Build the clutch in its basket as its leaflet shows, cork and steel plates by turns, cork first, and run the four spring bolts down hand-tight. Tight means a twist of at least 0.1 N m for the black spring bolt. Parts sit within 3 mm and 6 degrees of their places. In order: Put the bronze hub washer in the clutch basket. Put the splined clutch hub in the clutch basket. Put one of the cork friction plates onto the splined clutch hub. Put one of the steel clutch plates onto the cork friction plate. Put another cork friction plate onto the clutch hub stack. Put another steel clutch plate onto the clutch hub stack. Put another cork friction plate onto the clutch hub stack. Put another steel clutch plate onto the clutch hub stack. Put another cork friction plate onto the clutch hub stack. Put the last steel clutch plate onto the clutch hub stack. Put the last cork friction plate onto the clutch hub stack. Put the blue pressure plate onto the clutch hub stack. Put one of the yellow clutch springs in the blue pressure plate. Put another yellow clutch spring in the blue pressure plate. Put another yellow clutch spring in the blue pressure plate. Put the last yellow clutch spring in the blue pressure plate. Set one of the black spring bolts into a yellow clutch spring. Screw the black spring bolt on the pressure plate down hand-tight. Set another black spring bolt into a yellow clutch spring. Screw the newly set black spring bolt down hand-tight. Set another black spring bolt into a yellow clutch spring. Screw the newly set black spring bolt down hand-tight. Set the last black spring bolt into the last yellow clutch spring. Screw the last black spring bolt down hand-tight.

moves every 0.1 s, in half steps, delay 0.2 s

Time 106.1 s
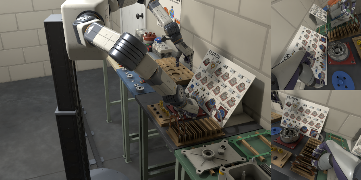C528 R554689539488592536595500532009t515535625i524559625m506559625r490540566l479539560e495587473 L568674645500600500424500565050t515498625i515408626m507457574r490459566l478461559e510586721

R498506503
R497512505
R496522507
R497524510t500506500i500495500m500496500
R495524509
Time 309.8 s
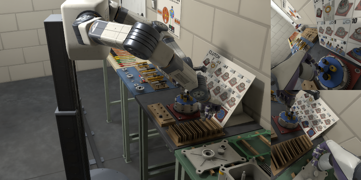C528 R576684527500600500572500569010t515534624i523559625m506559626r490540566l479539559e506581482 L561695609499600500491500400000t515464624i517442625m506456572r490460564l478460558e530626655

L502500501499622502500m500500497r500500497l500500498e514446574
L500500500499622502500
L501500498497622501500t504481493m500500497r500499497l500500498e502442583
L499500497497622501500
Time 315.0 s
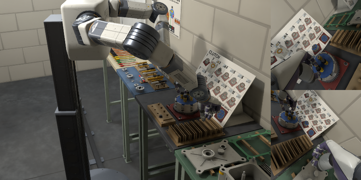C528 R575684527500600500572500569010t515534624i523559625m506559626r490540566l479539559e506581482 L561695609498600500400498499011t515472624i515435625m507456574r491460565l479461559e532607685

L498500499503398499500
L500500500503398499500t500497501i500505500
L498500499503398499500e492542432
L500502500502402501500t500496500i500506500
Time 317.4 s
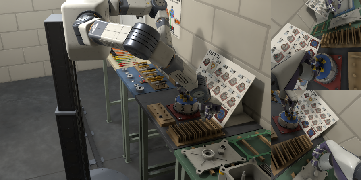C528 R576685527500600500572500569010t515534624i523559625m506559626r490540566l479539559e506581482 L561695609499600501412498548002t515465624i517441626m507455564r490458557l478459552e531601690

L500500500500452500500i500496500e503522483
L500502500500410500500m500501503r500500502l500500501
L501502498502386501500t501502500i499498500m500501506l501501504e510556436
L500502500503378499500i498499500m500500506r499499504l500501503e510556420
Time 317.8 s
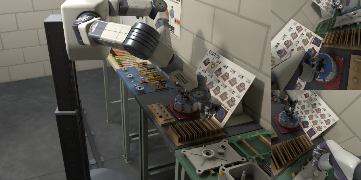C528 R576684527500600500572500569010t515534624i523559625m506559626r490540566l479539559e506581482 L561695609498600500405498530008t514470624i517436626m507456565r491459558l478459553e531603689

L500500500503378499500i498499500m500500506r499500504l500500503
L498500499503376499500m500500502r499500504l500500502e499558411
L499500502504378500500m499500502r500500502
L499500502504378500500t500496501i500506500m499500502r500501503l501501503e489550417
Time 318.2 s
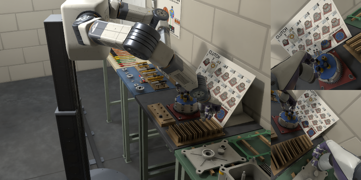C528 R576685527500600500572500569010t515534624i523559625m506559626r490540566l479539559e506581482 L561695609499600499413498451010t515471624i515435626m507457572r490459562l478460556e533614676

L497502501503378499500
L498502499503386499500t500496500i501506500
L498502499502424501500t500495500e491522457
L500500500502466501500t500495498i501506498l500500499
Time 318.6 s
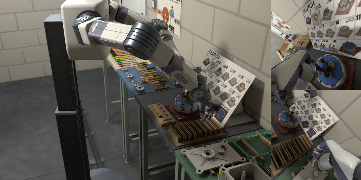C528 R576684527500600500572500569010t515534624i523559625m506559626r490540566l479539559e506581482 L561695609500600499478499403005t515468625i515439626m506457574r490460566l479461560e531624660

Lt501489496i502513495m500500497r500499498l500500498
L500500500500506500500t502483493i503519492r500500497l500500497
L500500500498546499500t502482493i503519492m500500497r500500497
L500498500498590499500m500500497r500500497l501499497
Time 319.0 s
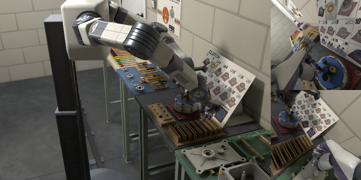C528 R576685527500600500572500569010t515534624i523559625m506559626r490540566l479539559e506581482 L561695609499600500502500400001t515465624i516442625m506457573r490460565l479461558e529627655

L500498500499618502500m500500497r500500497e517456566
L500498500499622502500m500500497r500500497l501499498
L500498500499624502500m500500497r500500497l500500498e512442577
L498498499498622499500
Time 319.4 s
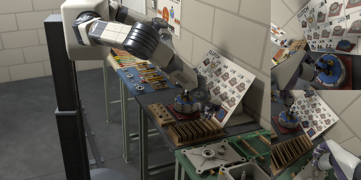C528 R576684527500600500572500569010t515534624i523559625m506559626r490540566l479539559e506581482 L561695609499600500445499417000t515464624i516442625m506456569r490460561l479460555e531623663

L499498497497622501500m500500497r500499497l500500498e501440584
L499498497497622501500
L498498499497624501500m500500497l500499498e491436578
L498498499497614501500
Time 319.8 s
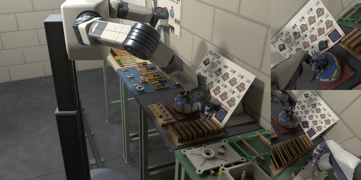C528 R576684527500600500572500569010t515534624i523559625m506559626r490540566l479539559e506581482 L561695609499600501401499485000t515464624i516442625m506456566r490460558l479460553e533612678

L498498499497576501500m500499498r499499499
Lt501487496i502514495r500499499
Lt500496499i501505499m500500501r500499500
Lt500501500i500499500r500501501
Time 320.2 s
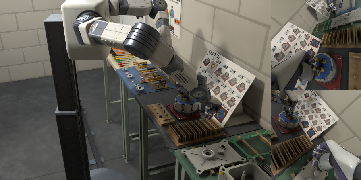C528 R576685527500600500572500569010t515534624i523559625m506559626r490540566l479539559e506581482 L561695609499600501412499548001t515464624i516442625m506456564r490459557l478459551e531602690

L498498499500498500500t500503500i500497500
Lt500505500i499496500
hold
Li499497500l500500501
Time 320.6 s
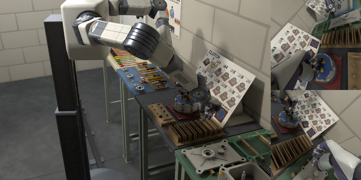C528 R576684527500600500572500569010t515534624i523559625m506559626r490540566l479539559e506581482 L561695609499600500412499548004t515467624i516439625m506456565r490459557l478459551e531602691

Lm500500502r500500503
L500502500500474500500t500501501i500498500r500501504l500502505
L501502498500430500500t500502501m500501507r500500507l500501503e507532469
L501500498502396501500r500500505
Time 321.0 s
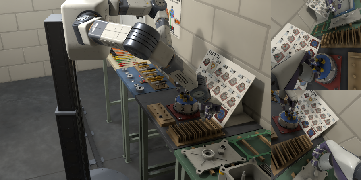C528 R576684527500600500572500569010t515534624i523559625m506559626r490540566l479539559e506581482 L561695609499600501412499547009t515470624i515436626m506456566r490460559l478459552e531602690

L501498498503382499500t500501500m500500505l501501503e511554427
L500500500503376499500m500500502r500500502
L500500500503376499500m500500502l501501503e503558413
L500500500503378499500m500500502
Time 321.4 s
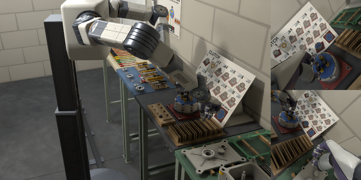C528 R576684527500600500572500569010t515534624i523559625m506559626r490540566l479539559e506581482 L561695609498600499402498480011t515472625i515435626m506457572r490460565l478461557e532610682

L500500500503378499500l500500502e493550414
L497502501503378499500t500494500i500506500
L500500500503376499500
L498500499503402502500t500494500i500506500e485530442
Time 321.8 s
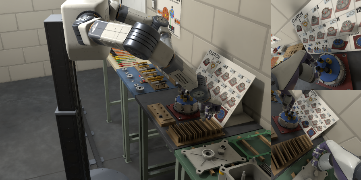C528 R576684527500600500572500569010t515534624i523559625m506559626r490540566l479539559e506581482 L561695609499600499449499414011t515472625i515435626m506457574r490460566l479461559e532621666

L500500500502446501500t500499499i500502499
L500500500500482500500t500495498i501507498m500500499l500500499
Lt501489496i502513495m500500497r500500497l501500498
L500500500500526500500t502482493i504519492l501500497
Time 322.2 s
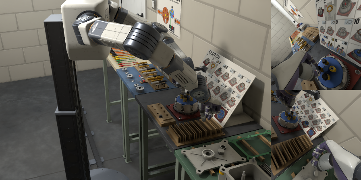C528 R576685527500600500572500569010t515534624i523559625m506559626r490540566l479539559e506581482 L561695609499600500502500400003t515466624i515440626m506457574r490460566l479461560e529628655

L501500498500570500500m500500497r500500497
L501498498500606500500i503518493m500500497r500500497l501500497e516462559
L500498500498620499500t502484494m500500497r500500497
L500498500497622501500m500500497r500500497l501500498e514446578
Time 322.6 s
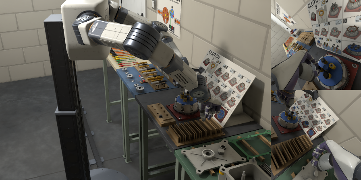C528 R576684527500600500572500569010t515534624i523559625m506559626r490540566l479539559e506581482 L561695609499600500473500404000t515464623i518442625m506457571r490460563l479461557e530627658

L500500500499624502500t503484494m500500497r500500497l500500498
L501498498499622502500e504442584
L499498497497622501500t504483494m500500497r500499498l500499498e498440585
L499498497497622501500
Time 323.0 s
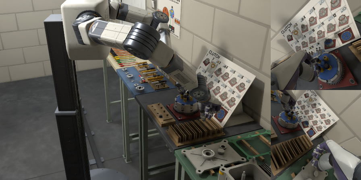C528 R576684528500600500572500569010t515534624i523559625m506559626r490540566l479539559e506581482 L561695609499600500410499456000t514464623i517442625m506456567r490460559l479461554e532617672

L498498499497622501500e488440574
L498498499497598501500m500499498r499499499l500499499
L498498499497554501500
Lt501491497i501509497m500500499r500500499
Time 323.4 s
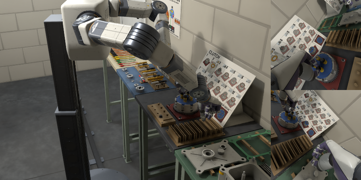C528 R576684528500600500572500569010t515534624i523559625m506559626r490540566l479539559e506581482 L561695609499600501407498535000t515464623i517442625m507456565r491460558l479460552e531606688

L498498496499500502500t499500500i500501500m500501501r501501501l500501501
L499498497500496500500t500502500i500498500
Lt500504500i500496500
L500500500500474500500t501504500e502514489
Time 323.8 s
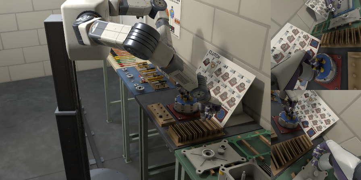C528 R576685527500600500572500569010t515534624i523559625m506559626r490540566l479539559e506581482 L561695609498600501412498548002t515465624i516441626m507456564r491460558l479460552e531602691

L500502500500430500500t500503500i500497500e506532471
L500502500500396500500t500502500i499498500m500499503r500500502l500500502
L501502498503380499500t500502500i499498500m500500504e510560425
L500500500503378499500m500500506r499499504l500500504
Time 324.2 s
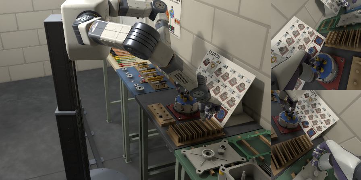C528 R576684527500600500572500569010t515534624i523559625m506559626r490540566l479539559e506581482 L561695609498600500405498530007t515469624i516437625m507457564r491460558l479460553e531605688

L498500499503376499500t500502501i499499500m500500503r499500504e503556413
L499500502503376499500m500500502r499501503l500500503
L500500500504378500500m500500502r500500502e491552413
L500502500503378502500t500495500i500505500m500500505r500500503l501500502
